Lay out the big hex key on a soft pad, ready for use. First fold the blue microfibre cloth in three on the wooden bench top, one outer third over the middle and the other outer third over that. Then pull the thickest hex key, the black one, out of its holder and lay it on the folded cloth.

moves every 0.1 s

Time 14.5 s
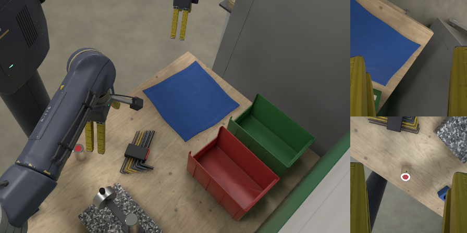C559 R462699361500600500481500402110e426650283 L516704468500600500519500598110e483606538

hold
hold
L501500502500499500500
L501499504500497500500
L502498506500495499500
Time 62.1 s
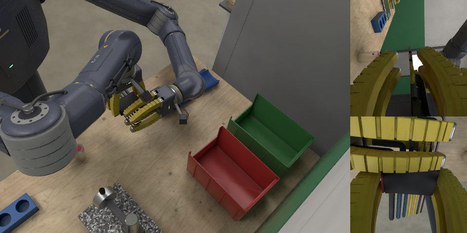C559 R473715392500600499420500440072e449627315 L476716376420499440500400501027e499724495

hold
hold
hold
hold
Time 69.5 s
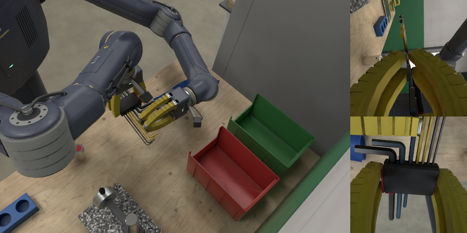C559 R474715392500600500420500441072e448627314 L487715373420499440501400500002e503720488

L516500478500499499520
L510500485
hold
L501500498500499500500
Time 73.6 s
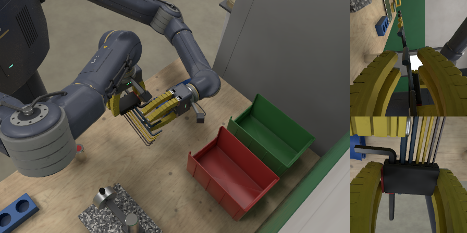C559 R473715392500600500420500440072e448627314 L488714379421500439500400500027e503719492

L486498530
L492500517
hold
hold
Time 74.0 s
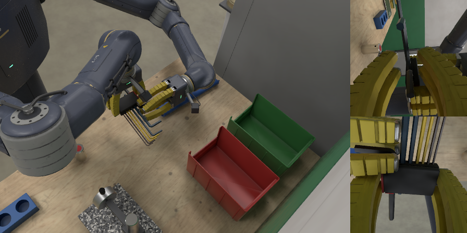C559 R473715392500600500420500440072e449627315 L486714385421500439500400500027e501720501

L500500500500500501473
hold
hold
hold
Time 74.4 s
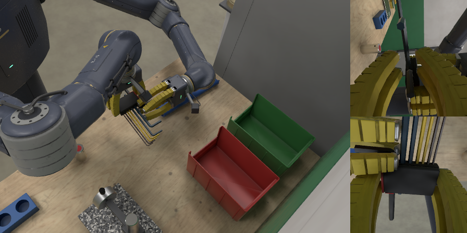C559 R473715392500600500420500440072e449627315 L486714385421500439501400500016e501721501

hold
hold
hold
hold
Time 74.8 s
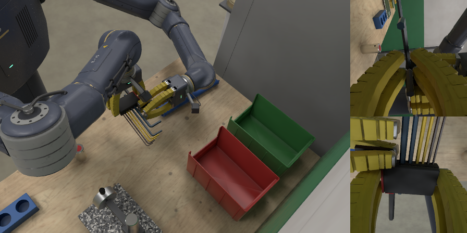C559 R473715392500600500420500440072e449627315 L486714385421500439501400500006e501720501

hold
hold
L506500491
L514500482
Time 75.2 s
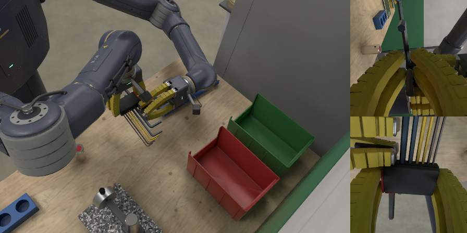C559 R474715392500600499419500441072e448627315 L487714383420499440501400500006e501720499

L518501477
L518500477
L518500478
L518501479500499499520
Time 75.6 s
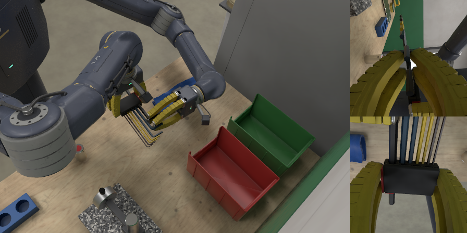C559 R474715391500600499419500441072e448627314 L494714374420499440501400500006e503718489

L513501485
hold
hold
hold
